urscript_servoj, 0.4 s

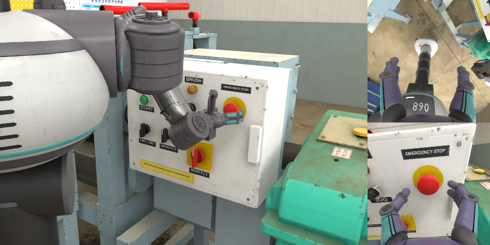R joints 100 -4 -28 129 -142 -93 -52, 297 -398 1062, 70 -71 0, -71 -70 0, 56, tips 0 -34 96, 8 33 97, -8 33 97. L joints 129 7 82 88 129 89 -12, 275 -23 1220, 0 0 -100, 0 -100 0, 83, tips 0 50 96, 8 -49 97, -8 -49 97. Torso joints 447. Camera -440 -129 1280, 93 -21 -30, -21 -98 2
servoj([1.7377, -0.0654, -0.4805, 2.2503, -2.4755, -1.6215, -0.9002]) # right
rq_move(83) # right
set_thumb([0.000, -0.034, 0.096]) # right
set_index([0.008, 0.033, 0.097]) # right
set_middle([-0.008, 0.033, 0.097]) # right
servoj([2.2546, 0.1256, 1.4274, 1.5417, 2.2482, 1.5565, -0.2081]) # left
rq_move(0) # left
set_thumb([0.000, 0.050, 0.096]) # left
set_index([0.008, -0.049, 0.097]) # left
set_middle([-0.008, -0.049, 0.097]) # left
set_torso([0.447])

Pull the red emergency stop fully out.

servoj([1.7411, -0.0535, -0.5085, 2.2065, -2.5027, -1.5805, -0.9136]) # right
rq_move(82) # right
set_thumb([0.000, -0.035, 0.096]) # right
